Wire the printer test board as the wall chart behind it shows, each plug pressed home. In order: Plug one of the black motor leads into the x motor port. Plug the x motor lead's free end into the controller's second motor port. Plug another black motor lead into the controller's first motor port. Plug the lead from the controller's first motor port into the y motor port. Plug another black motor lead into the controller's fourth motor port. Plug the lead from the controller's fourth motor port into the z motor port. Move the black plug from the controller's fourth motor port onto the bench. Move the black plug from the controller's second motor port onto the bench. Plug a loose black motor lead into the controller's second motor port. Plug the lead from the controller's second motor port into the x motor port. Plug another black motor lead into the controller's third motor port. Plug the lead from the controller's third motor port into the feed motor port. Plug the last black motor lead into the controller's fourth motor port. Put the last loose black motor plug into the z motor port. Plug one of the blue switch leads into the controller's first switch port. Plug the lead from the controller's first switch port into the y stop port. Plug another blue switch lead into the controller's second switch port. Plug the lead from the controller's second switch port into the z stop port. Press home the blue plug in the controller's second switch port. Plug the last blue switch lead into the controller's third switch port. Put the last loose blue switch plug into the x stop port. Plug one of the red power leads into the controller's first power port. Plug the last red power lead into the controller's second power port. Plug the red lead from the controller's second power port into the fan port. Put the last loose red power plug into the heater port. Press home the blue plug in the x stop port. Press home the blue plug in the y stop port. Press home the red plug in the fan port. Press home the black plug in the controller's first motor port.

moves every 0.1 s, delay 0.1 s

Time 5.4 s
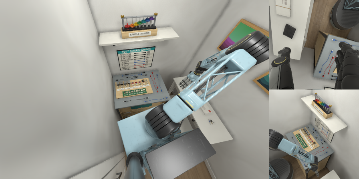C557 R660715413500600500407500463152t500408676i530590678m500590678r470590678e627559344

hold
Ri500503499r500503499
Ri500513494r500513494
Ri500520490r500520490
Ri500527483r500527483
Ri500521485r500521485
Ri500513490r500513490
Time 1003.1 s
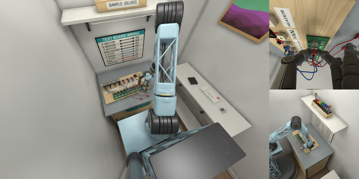C557 R517705405443580480541506409010t500481676i530607671m500515678r470594677e540542379

R501500500500500499500
R501501500499500498500
R501502500499500498500
R500502500499500498500
R501501500
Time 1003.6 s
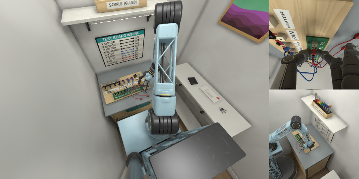C557 R518706405445581479541504409010t500481676i530607671m500515678r470595677e539542380

R501501499
R500502499
R500503500
R500504500
R500504500
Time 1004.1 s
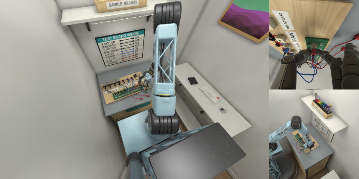C557 R518707405446581479541503409010t500481676i530607671m500515678r470595677e538543380

R500503499
R499503499
R499503499
R499503500
Rt500508497
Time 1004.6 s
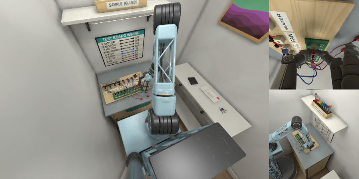C557 R518708405446581478541503409006t500482675i530607671m500511676r470595677e538544381

R499500501t500509497m500489496
Rt500510496m500486494
Rt500512495m500484493
R500500500t500513494m500481491
Rt500514494m500479490
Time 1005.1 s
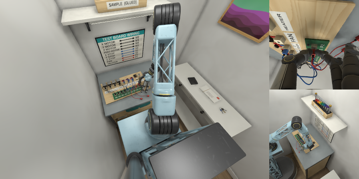C557 R518708405446581478541503409005t500484675i530607671m500512676r470595677e538544381

hold
Rt500509497m500485494r500499500
R500499501t500505498m500492497
R501499501t500502499m500497499
Rt500500499m500499500r500501500
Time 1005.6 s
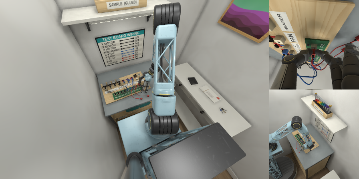C557 R518708405446581478541503409005t500483675i530607671m500512677r470593677e538544381

Rm500500499
Rt500499500
Rm500500499
Rt500497500m500502500
Rt500496500m500503500
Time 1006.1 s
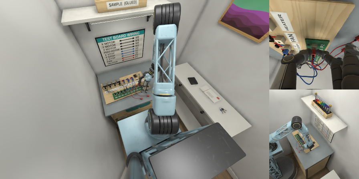C557 R518708405446581478541503409010t500481675i530607671m500514676r470595677e538544381

hold
Ri500506495m500503500r500511494
Ri500511491m500503501r500517491
R500499500500500499500i500509493m500503501r500517490
Rt500499500i500509493r500515489
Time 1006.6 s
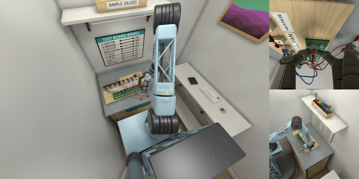C557 R518708405446581478541503409017t500478675i530610669m500518677r470608670e538544381

R498498499499500498500t500499501i500514488m500502501r500512491
R496497498499500497500i500513489r500510492
R495496499500500497500r500506495
R497497499500501497500i500508493
R499498500i500505496r500504496
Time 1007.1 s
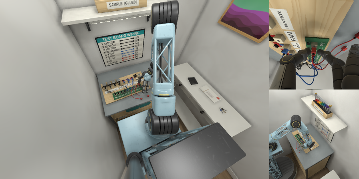C557 R517707404450584478540501408020t500477676i530622660m500520678r470622660e534542379

Ri500504496r500504496
Ri500501499
Rr500504496
Rr500503497
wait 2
R500501500
Rt500502500m500499500
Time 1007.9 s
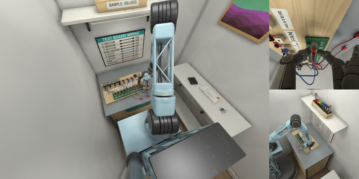C557 R517707404450584478540500408020t500477676i530625657m500520678r470621660e534542379

R499501500t500506500m500495500
hold
Rt500506500m500495500
Rt500501500m500499500
Rt500511495i500497502m500483493r500502498
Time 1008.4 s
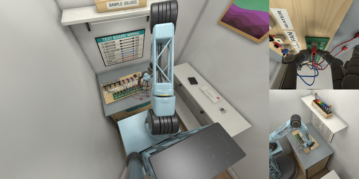C557 R516707404450584478540500408012t500482677i530625657m500517679r470621660e534542379

Rt500521490i500494505m500468483r500498501
Rt500528485i500493506m500458475r500495504
Ri500492506r500494505
Ri500492506r500495503
Ri500492506r500496502
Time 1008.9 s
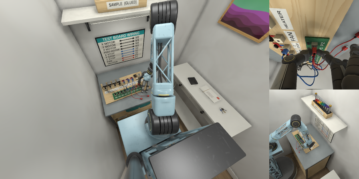C557 R516707404450584478540500408008t500484675i530616664m500516677r470612667e534542379

Ri500492505r500496502
R500499500500500499500t500526487i500492505r500492505
Ri500492505r500492505
R500501500501500499500i500492505r500493504
R501502501
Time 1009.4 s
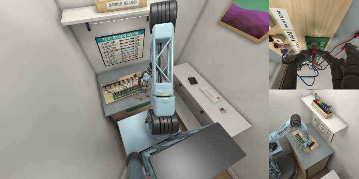C557 R516707404451584478540500408008t500484675i530604672m500516677r470602673e533542379

R501504501500500499500
R500506501m500458475r500497501
R500507500
R500507500
R500507501r500497501
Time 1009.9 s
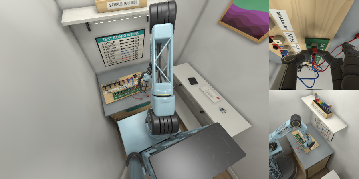C557 R516709405452585478540500408008t500484675i530599675m500516677r470597675e533542380

R500506501
hold
R501503500
R501501500
R500499500
R500497500
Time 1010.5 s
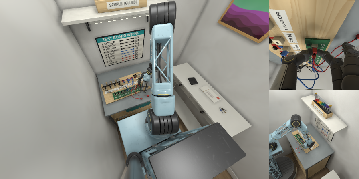C557 R516709405452585478540499408008t500484675i530599675m500516677r470595676e533543380

hold
hold
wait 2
Rt500520491m500467483
Rt500507497m500488495
Rt500499500m500499500
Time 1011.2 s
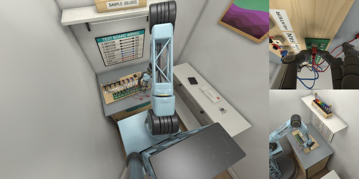C557 R516709404452585478540499408008t500484675i530599675m500516678r470595676e532542379

R501497501m500501500
R503495501
R505493501t500499499m500500499
R508487502t500497499m500501499
R511481504t500499499m500500499
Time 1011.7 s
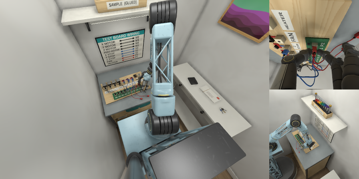C557 R517706405452585478540500408013t500482675i530599675m500518678r470595676e533540378

R515474506t500495500i500510494m500504500r500511494
R518469507t500494501i500515491m500504500r500517491
R520464504i500519487r500517490
R520462501m500502501r500515490
R519466498i500510492r500513490
